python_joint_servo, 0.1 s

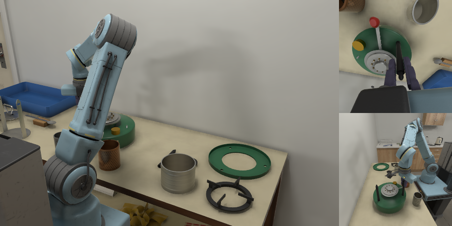R joints 14 31 67 110 -52 72 -163, 418 249 170, 0 0 -100, -49 87 0, 16. Torso joints 455. Camera -472 -569 668, 81 41 -41, 46 -89 1
arm.servo_j([0.240, 0.533, 1.166, 1.917, -0.910, 1.262, -2.848])
arm.gripper.move(0.016)
torso.move(0.455)

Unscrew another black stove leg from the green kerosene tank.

arm.servo_j([0.227, 0.501, 1.122, 1.927, -0.862, 1.233, -2.647])
arm.gripper.move(0.027)
